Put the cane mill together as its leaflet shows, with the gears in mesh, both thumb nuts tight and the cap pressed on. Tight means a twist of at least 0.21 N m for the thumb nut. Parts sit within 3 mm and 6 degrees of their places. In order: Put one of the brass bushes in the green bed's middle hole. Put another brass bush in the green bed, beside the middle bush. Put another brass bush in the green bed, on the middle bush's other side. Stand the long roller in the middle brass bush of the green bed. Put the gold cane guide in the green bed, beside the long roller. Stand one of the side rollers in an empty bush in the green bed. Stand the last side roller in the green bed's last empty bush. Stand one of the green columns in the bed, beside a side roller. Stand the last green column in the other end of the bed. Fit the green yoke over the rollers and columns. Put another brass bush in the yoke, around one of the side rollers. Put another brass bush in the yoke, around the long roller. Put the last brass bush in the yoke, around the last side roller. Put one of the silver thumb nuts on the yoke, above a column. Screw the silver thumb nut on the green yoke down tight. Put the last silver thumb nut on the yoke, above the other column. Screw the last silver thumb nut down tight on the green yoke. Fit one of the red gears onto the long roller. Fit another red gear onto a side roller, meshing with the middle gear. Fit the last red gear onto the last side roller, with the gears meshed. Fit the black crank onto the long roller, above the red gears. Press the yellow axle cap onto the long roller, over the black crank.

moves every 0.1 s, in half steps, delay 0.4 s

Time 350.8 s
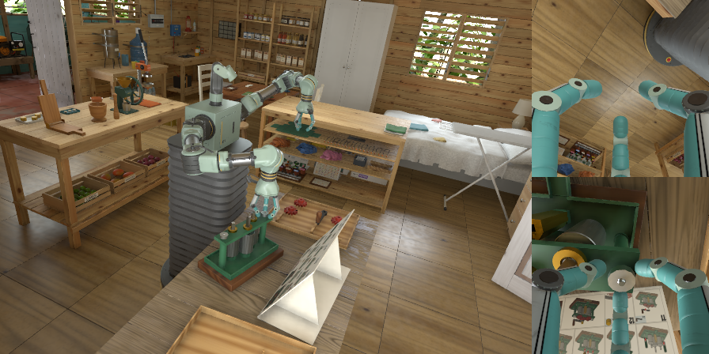C525 R519680555501600500586499551036t500474647i523513646m478513646e449633558 L566643724499600500427500432045t500531646i527485647m473485647e544593790

Rt500505500i500500499
Rt500503498i495497497m506497497
Rt500509495i486492493m515491493
Rt500515491i479487488m522487488
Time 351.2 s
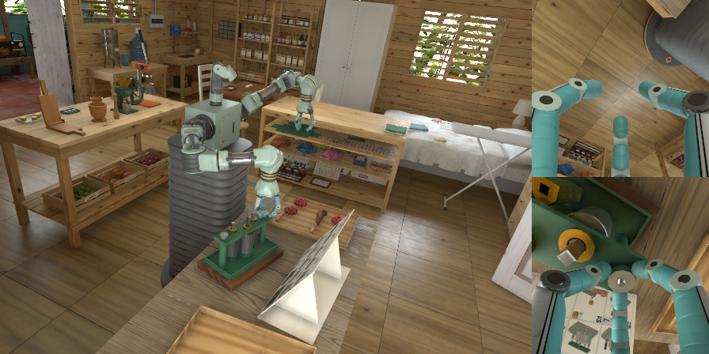C525 R519681555501600500566499575027t500481647i519511647m480511647e449631558 L566643724499600500427500432045t500531646i527485647m473485647e544593790

Rt500513493i481489490m519489490
Rt500510495i485491493m515492493
Rm515493493
R498494501500508500500
R498494501500548500500
R498494501500594500500
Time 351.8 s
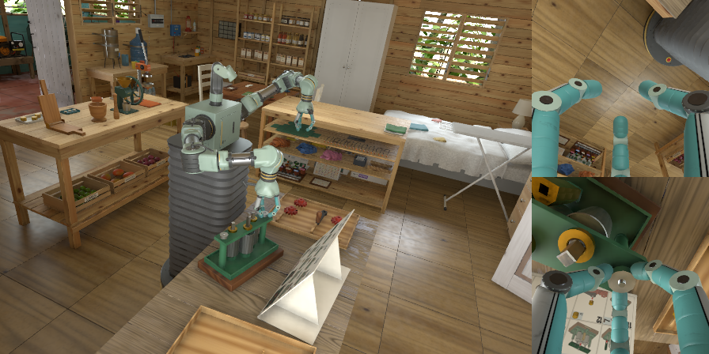C525 R519681555501600500567499574023t500483646i518511646m481510646e449631558 L566643723499600500427499432045t500531646i527485647m473485647e544593790

R497496503500628500500
R497496503500638500500t500511495i481494491m512490493
R499496506500642500500t500513494i477496490m512486492
R500496502500634500500t500513494i477501490m512482491
R502496500500594500500t500514493i475504489m512476489
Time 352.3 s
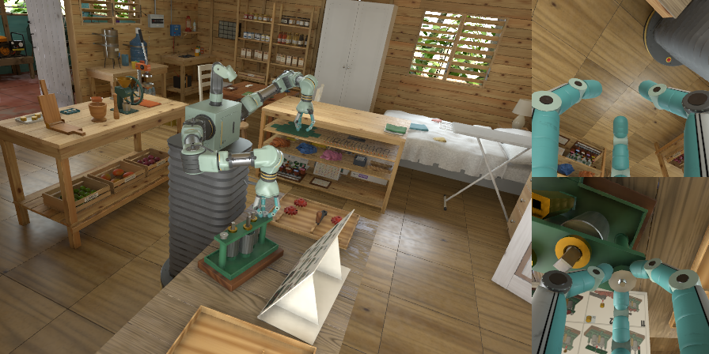C525 R519681555501600500583499555023t500483646i520508646m484511646e449632558 L566643723499600500427500432045t500531646i527485647m473485647e544593790

Rt500515492i475509490m508472489
Ri477512492m506468489
R499494494499504498500t501515492i479515494
R497494493
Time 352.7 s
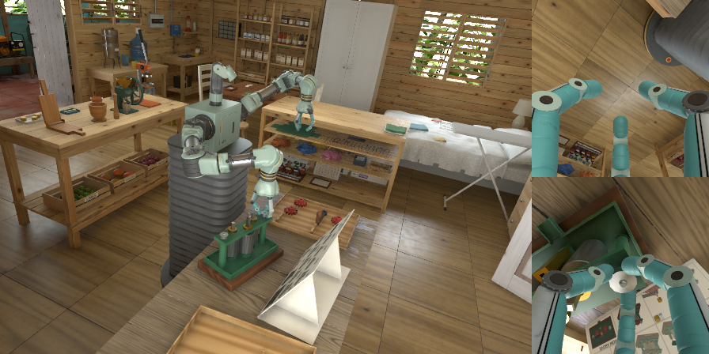C525 R519681555500600500597500474022t500484645i519498644m489519645e450636558 L566643724500600500427499432045t500531646i527485647m473485647e544593790

hold
hold
Rt501512494i484510495m507476491
Rt500504498i496501499m504494498
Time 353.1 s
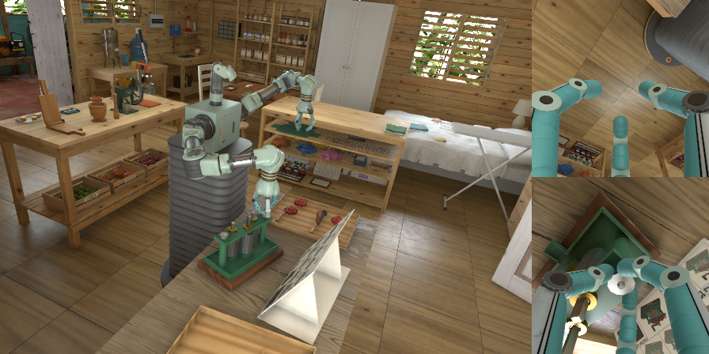C525 R520681556500600500590500456020t500484645i515496643m489520645e450637559 L566643724499600500427499432045t500531646i527485647m473485647e544593790

Rt500499500i501501500m499500500
Rt500498500i502502500m497501500
Rt500497500i502504500m495501500
Rt500497499i502504500m495501500
Rt500495500i505508501m493497501
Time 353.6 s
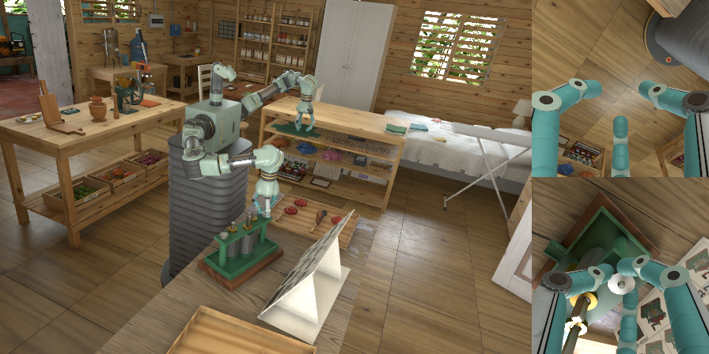C525 R519681556500600500589500455022t500483646i517495643m490521645e450637558 L566643724499600500427499432045t500531646i527485647m473485647e544593790

Rt500495501i504515503m494494502
R500494500i503515503m495493501
R500480502i499512502m497495501
R500462508500496500500i498505501m498497500
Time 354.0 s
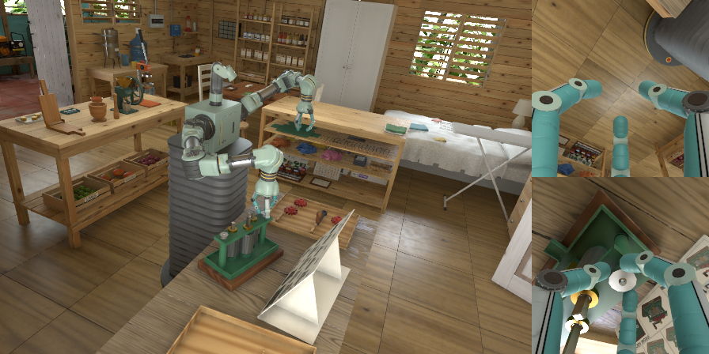C525 R519680555501600500589499454030t500479645i522496643m485522645e450637558 L566643723499600500427500432045t500531646i527485647m473485647e544593790

R508450529500484500500i498501500
R522450556500468500500i499499500
R540472594500446500500
R552496619500428500500
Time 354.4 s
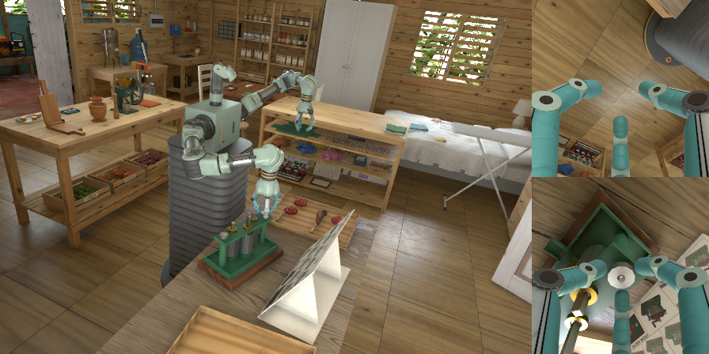C525 R520679555501600499589499454036t500475646i524513646m479514646e450636558 L566643723499600500427500432045t500531646i527485647m473485647e544593790

R561522636500418500500
R562536638500416502500t500497500i502501500m498501500e587512531
R561542636500416500500e588514535
R557542633500416500500
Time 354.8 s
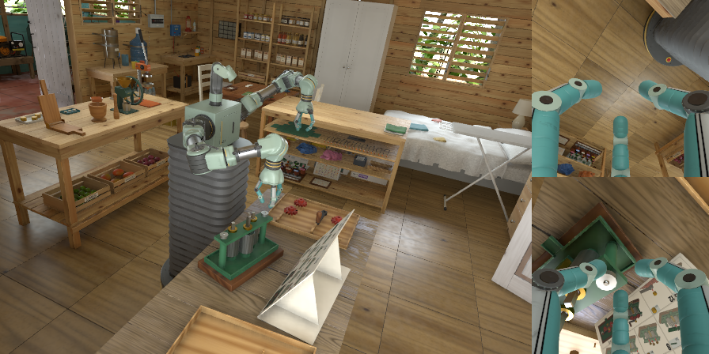C525 R524672566501600500597499476035t500475646i523513646m478513646e454632560 L566643724500600500427500432045t500531646i527485647m473485647e544593790

R555540632500418500500
R557540635500418500500
R557540633500418500500
R556540628500418500500
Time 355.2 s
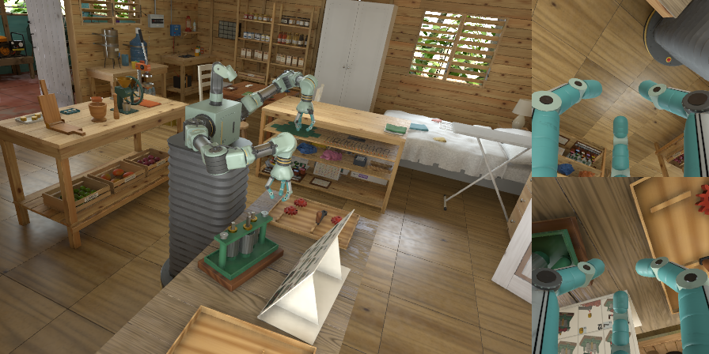C525 R536679590500600499596500528039t500472647i524514646m477514646e469633565 L567643724499600500427499432045t500531646i527485647m473485647e544592790

R552540619500424500500
R545540607500432498500t500498500i501501500m498501500
R530542575502454499500
R515542541502474499500t500499500i501501500
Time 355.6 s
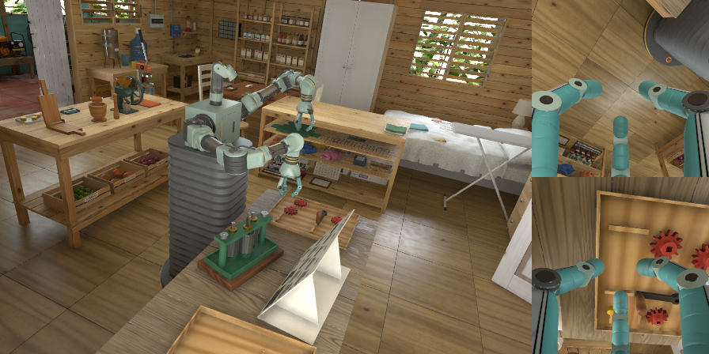C525 R546686614500600499570501572040t500472647i524514646m476514646e486636574 L566643724499600500427499432045t500531646i527485647m473485647e544592790

R504530511
hold
hold
hold
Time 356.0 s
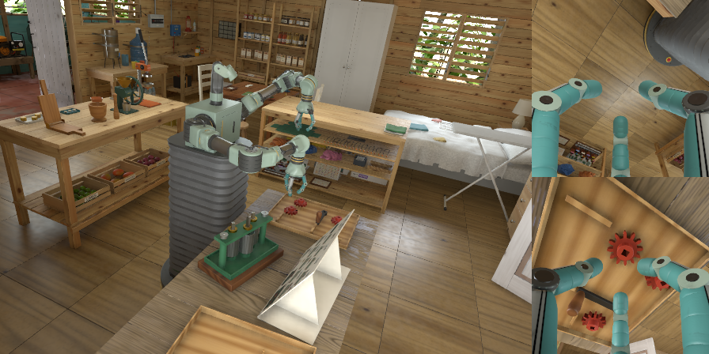C525 R554694632500600499538501593043t500470647i525515646m475515646e499638586 L567643724499600500427499432045t500531646i527485647m473485647e544592790

hold
R498498501
hold
R496498499
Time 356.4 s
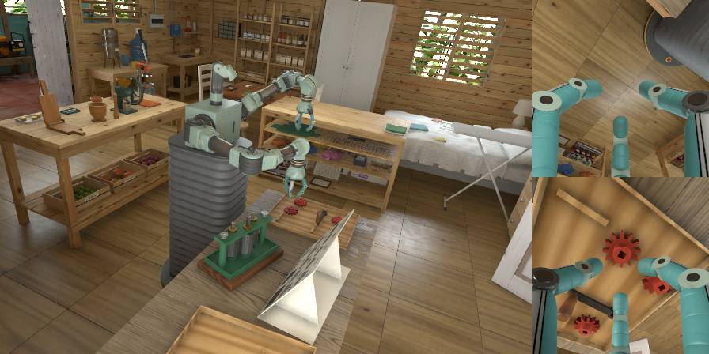C525 R555697633500600500536500593044t500470647i526515646m474515646e500641587 L566643724499600500427499432045t500531646i527485647m473485647e544592790

R497498497
hold
hold
R498514500
R502532500
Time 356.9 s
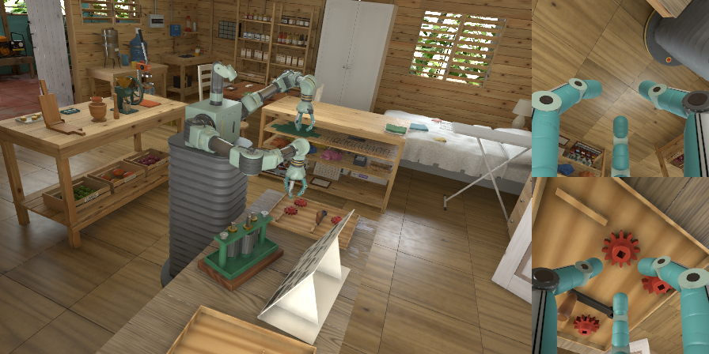C525 R555697633500600500536500593044t500470647i526515646m474515646e500641587 L567643724499600500427499432045t500531646i527485647m473485647e544592790

R503556503
R505568503
R503568503
R500558502
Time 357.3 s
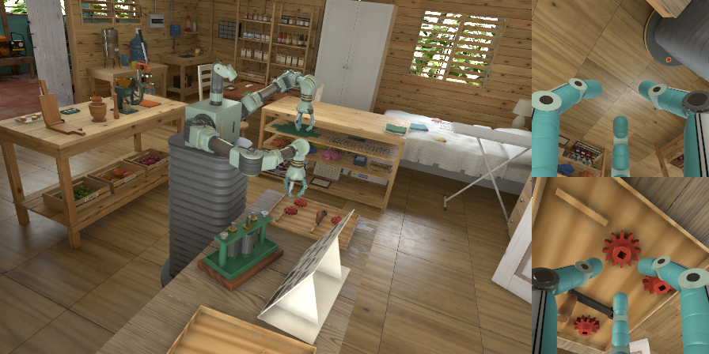C525 R555699633501600500536500593044t500470647i526515646m474515646e500642587 L566643724499600500427499432045t500531646i527485647m473485647e544592790

R498542500
R499532498
R498518500
hold
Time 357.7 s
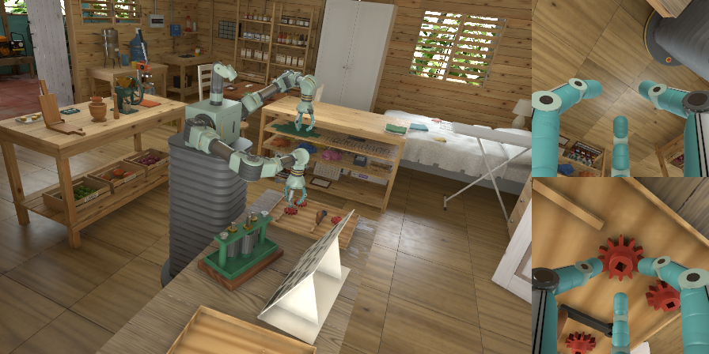C525 R556711633500600500536500593044t500470647i526515646m474515646e501649589 L567643724499600500427499432045t500531646i527485647m473485647e544592790

hold
hold
hold
hold
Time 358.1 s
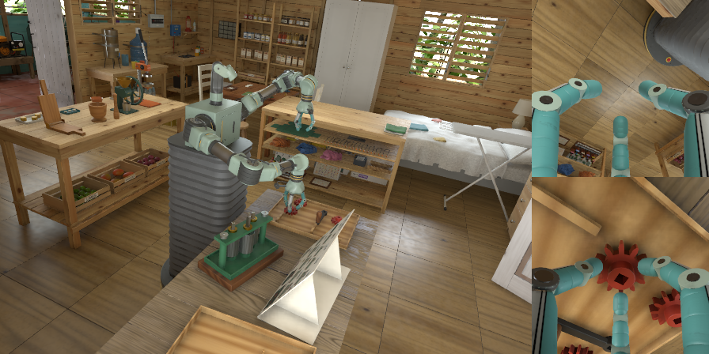C525 R556717633500600500536500593044t500470647i526515646m474515646e500653590 L566643724499600500427499432045t500531646i527485647m473485647e544592790

R497496497
hold
R497496497
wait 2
Rt500505500i496497500m504498500
hold
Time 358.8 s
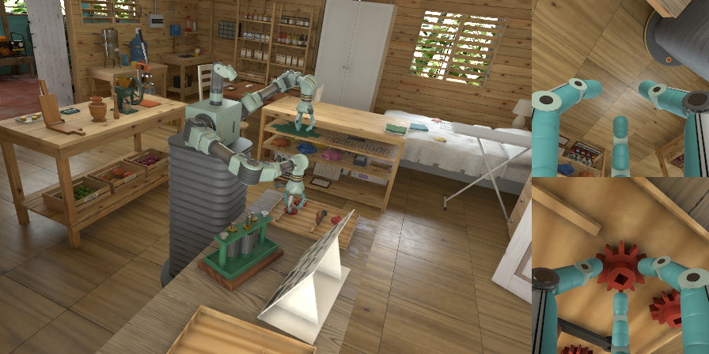C525 R556716633500600500536500593044t500470647i526515646m474515646e500653590 L567643724499600500427499432045t500531646i527485647m473485647e544592790

Rt500505500i496497500m503498500
Rt500505500i496498500m503497500
Rt500505500i496498500m503498500
Rt500505500i496498500m504498500
Rt500505500i500500499m504498500
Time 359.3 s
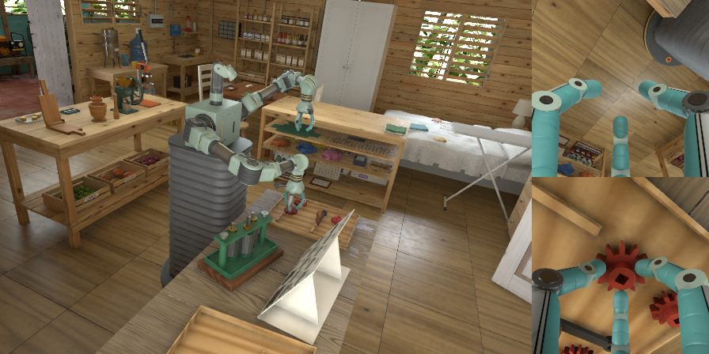C525 R556716633500600500536500593036t500474647i523513647m477514646e500653590 L567643724499600500427499432045t500531646i527485647m473485647e544592790

Rt500499500
Rt500499499m504498500
Rt500505498i495497498m503498498
R498486500t500512496i487493495m511494494
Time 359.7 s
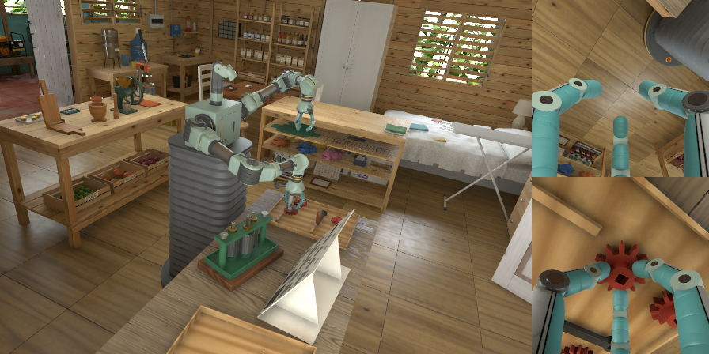C525 R556716633500600500536500593028t500479647i520512647m481511646e500653590 L566643724499600500427499432045t500531646i527485647m473485647e544592790

R496468499t500514494i484491493m513492492
R489444485t500513494m514491492
R477428460500504500500t500514493i483489491m516490491
R460416425500508500500t500515493i481488490m518490490
R444410396500510500500t500516492i480487489m519489489
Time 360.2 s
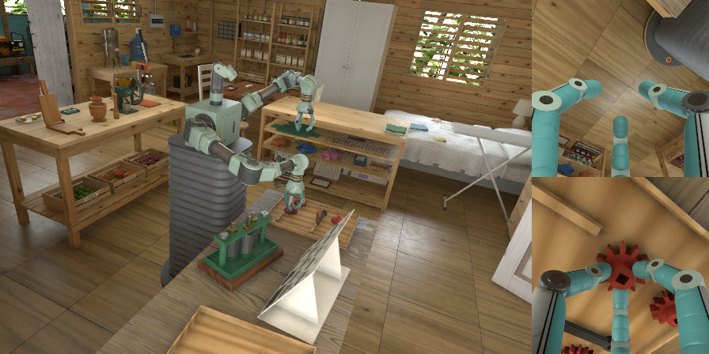C525 R556716633500600500536500593025t500481646i519512646m483510646e500653590 L567643724499600500427499432045t500531646i527485647m473485647e544592790

R434408380500510500500
R427410376500512500500
R428412376500512500500
R432414377500512500500
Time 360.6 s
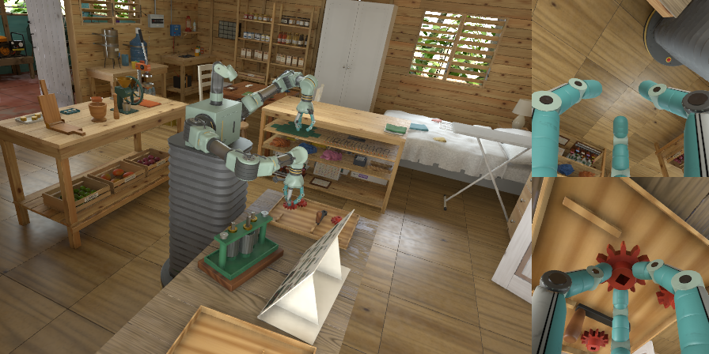C525 R552703625501600500538500592024t500482646i519512646m484510646e497646584 L567643724499600500427499432045t500531646i527485647m473485647e544592791

R436416378500512502500
R439418377500512502500
R437420376500512500500
R433420375500512500500
